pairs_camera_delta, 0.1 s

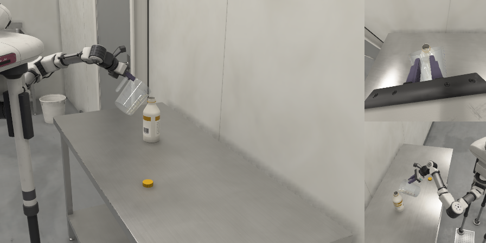R -242 -205 2056, 54 38 75, 71 26 -65, 22. Camera 899, 3 -93 -35

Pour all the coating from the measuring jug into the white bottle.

position x=+0 y=+2 z=-8 rotation rx=+0.5 ry=+0.4 rz=+0.3 grip=-22
